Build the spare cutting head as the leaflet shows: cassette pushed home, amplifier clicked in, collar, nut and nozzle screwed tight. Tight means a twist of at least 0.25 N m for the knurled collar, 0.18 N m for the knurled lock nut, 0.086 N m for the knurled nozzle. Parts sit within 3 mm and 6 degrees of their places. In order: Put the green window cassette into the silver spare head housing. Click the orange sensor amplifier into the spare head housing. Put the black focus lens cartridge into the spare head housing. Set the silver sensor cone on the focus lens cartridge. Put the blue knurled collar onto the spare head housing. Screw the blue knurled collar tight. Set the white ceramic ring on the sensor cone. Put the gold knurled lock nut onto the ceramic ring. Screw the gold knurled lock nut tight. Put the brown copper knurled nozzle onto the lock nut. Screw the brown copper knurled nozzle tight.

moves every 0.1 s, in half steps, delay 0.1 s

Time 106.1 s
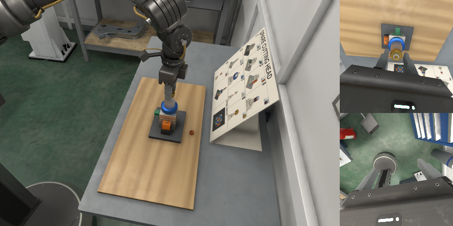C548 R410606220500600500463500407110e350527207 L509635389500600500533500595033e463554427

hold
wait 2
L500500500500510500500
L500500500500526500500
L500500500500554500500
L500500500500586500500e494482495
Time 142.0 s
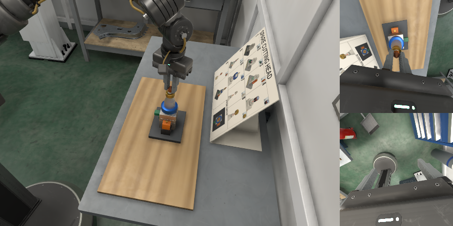C548 R410606220500600500463500407110e350527207 L508630389500600500417500555017e459544424

hold
L500498500500500500510
hold
hold
hold
L500500500500490500500
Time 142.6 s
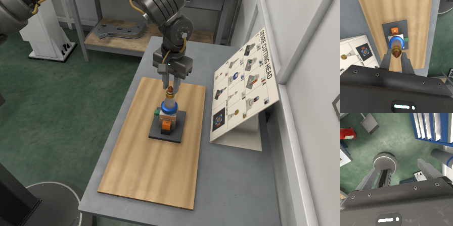C548 R410606220500600500463500407110e350527207 L509630389500600500417500556027e459544424

L500502500500476500500
L499502502500448500500
L499502502500414500500
L500500500500390500500
L500500500500382500500
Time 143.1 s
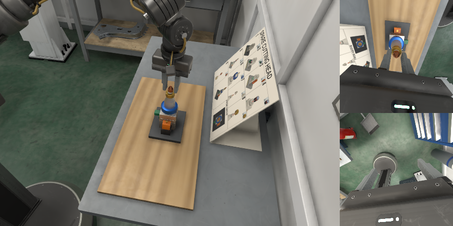C548 R410606220500600500463500407110e350527207 L508631389500600500401500514027e460547426

L500500500500380500500
L500500500500380500500e503510503
L500500500500380500500e500498497
L500498500500382500500
L498498499500380500500e500498497
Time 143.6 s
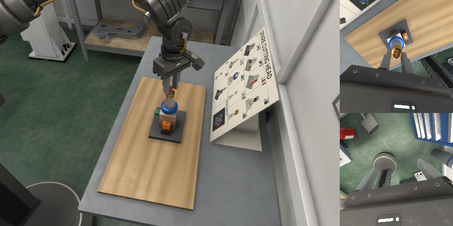C548 R410606220500600500463500407110e350527207 L509631389500600500438500422027e461550427

L499500502500380500500
L500500500500380500500e500498497
L500500500500380500500e500496497
L500500500500380500500
L497500500500382500500e501498498
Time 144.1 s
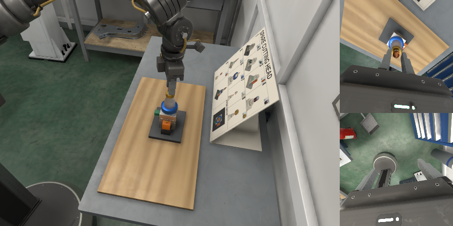C548 R410606220500600500463500407110e350527207 L509630389500600500536500407027e461550427

L499500502500380500500
L500498500500380500500e498494496
L500500500500380500500
L500500500500382500500e500498497
L500500500500380500500e498496499
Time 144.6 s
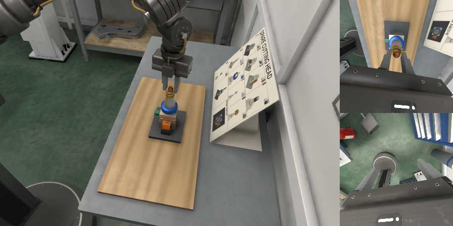C548 R410606220500600500463500407110e350527207 L508630389500600500599500484027e461550427

L500500500500382500500
L498500499500380500500e499500502
L500500500499378502500
L500498500500390500500e497494500
L500500500500410500500e497494500
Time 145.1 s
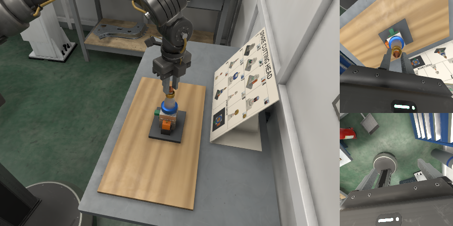C548 R410606220500600500463500407110e350527207 L509630389500600500564500577027e461550426

L500500500500442500500
L500500500500472500500
L499500502
hold
L500500500500500500483
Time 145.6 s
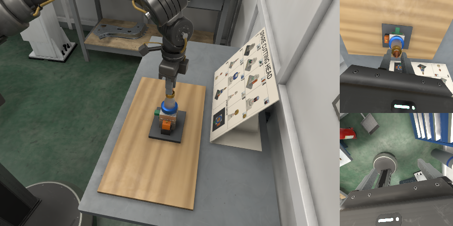C548 R410607220500600500463500407110e350527207 L508631389500600500533500594027e461550426

hold
hold
hold
hold
hold
L500498500500510500500
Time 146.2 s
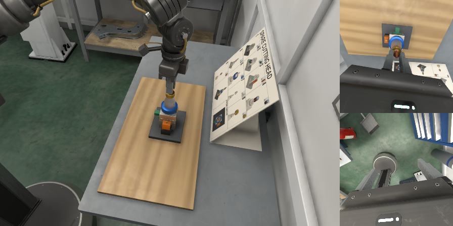C548 R410606220500600500463500407110e350527207 L509631389500600500533500594017e461550426

L500498500500526500500
L500498500500554500500
L500498500500586500500e493484496
L500498500500610500500
L500498500500618500500e491476492
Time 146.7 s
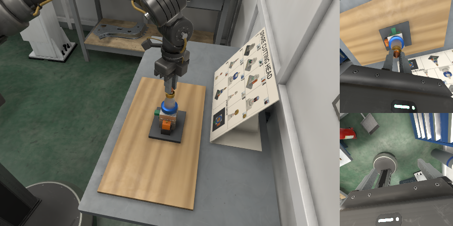C548 R410606220500600500463500407110e350527207 L508631389500600500578500562017e460547425

L500498500500618500500e495488496
L500498500500618500500
L500498500500618500500e500502500
L500498500500618500500
L500498500500620500500e502502501
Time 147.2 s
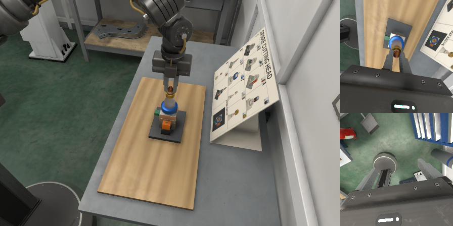C548 R410606220500600500463500407110e350527207 L508631389500600500594500465017e460546425

L500498500500620500500
L500498500500620500500e500498500
L500498500500620500500
L500498500500620500500e499502502
L500498500500620500500
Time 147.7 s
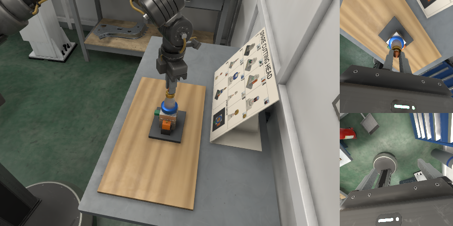C548 R410606220500600500463500407110e350527207 L508631389500600500517500401017e460545425

L500498500500620500500e500504503
L500498500500620500500
L500498500500620500500e502504504
L500498500498618499500
L500498500498618499500e500504506
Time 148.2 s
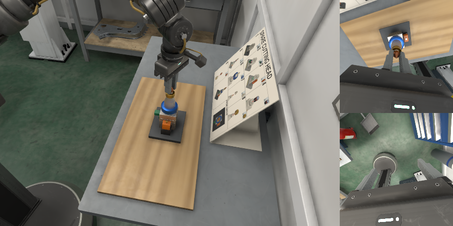C548 R410606220500600500463500407110e350527207 L508631389500600500423500436017e460545425

L500498500500620500500e500504503
L500498500500622500500
L500498500500620500500e498496499
L500498500500610500500
L500498500500588500500
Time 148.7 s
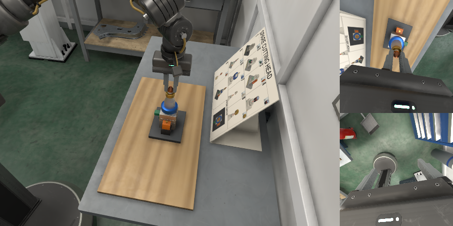C548 R410606220500600500463500407110e350527207 L508631389500600500405500532017e460545425

L500498500500558500500
L500498500500530500500
hold
hold
hold
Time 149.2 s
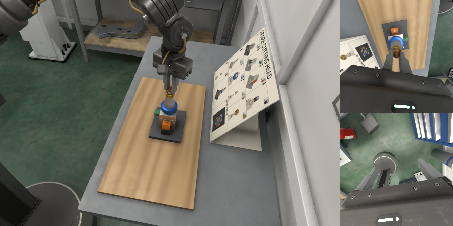C548 R410606220500600500463500407110e350527207 L508631389500600500417500556017e459544424

L500498500500498500510
hold
hold
hold
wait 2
L498500499500492500500
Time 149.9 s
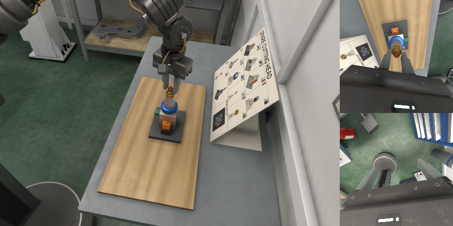C548 R410606220500600500463500407110e350527207 L509631389500600500417500555027e459544424

L498500499500476500500
L500502500500448500500
L499502502500414500500
L499500502500390500500
L500500500500382500500
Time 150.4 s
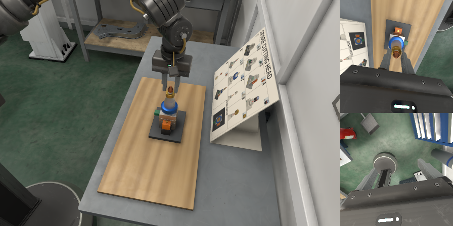C548 R410606220500600500463500407110e350527207 L508631389500600500400500504027e460547426

L500500500500380500500
L500500500500380500500
L500498500500380500500e500502500
L500500500500380500500
L500498500500382500500e498492496
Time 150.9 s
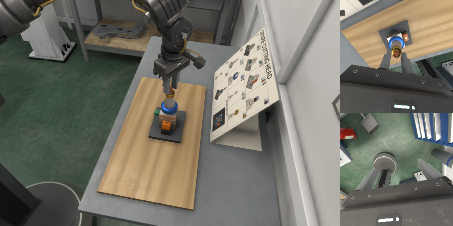C548 R410606220500600500463500407110e350528207 L508631389500600500446500416027e461550427

L500500500500382500500
L500500500500382500500e500496497
L500502500500380500500e500500500
L500498500500380500500
L498498499500382500500e500498497
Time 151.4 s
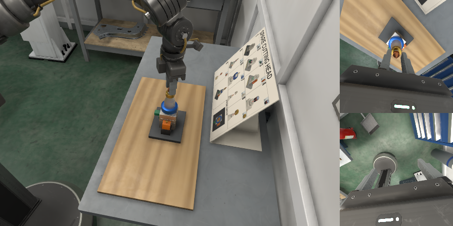C548 R410606220500600500463500407110e350527207 L509631389500600500545500411027e461550427

L500500500500380500500
L500500500500382500500e498494496
L499500502500378500500
L500500500500380500500e500498500
L500500500500380500500e501498498
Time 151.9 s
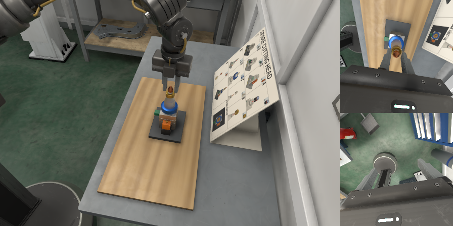C548 R410606220500600500463500407110e350527207 L508631389500600500600500495027e461550427

L500500500500382500500
L498500499500382500500e498498499
L499500502500380500500
L500498500500390500500e498494496
L500500500499412502500e498494499
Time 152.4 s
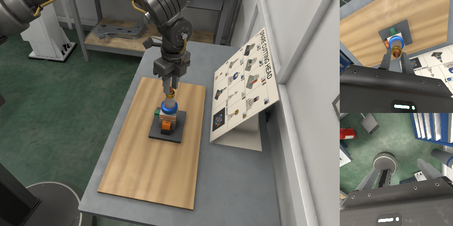C548 R410606220500600500463500407110e350527207 L508631389500600500558500582027e461550426

L500500500500440500500
L499500502500472500500
hold
hold
L500498500500500500483
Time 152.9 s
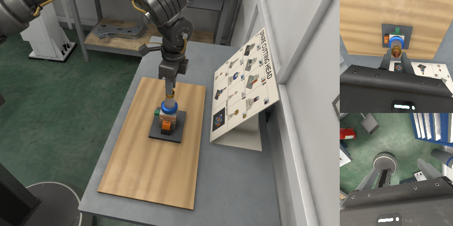C548 R410606220500600500463500407110e350527207 L508631389500600500534500594027e461550426

hold
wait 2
L500500500
hold
L500500500500510500493
L500500500500524500500
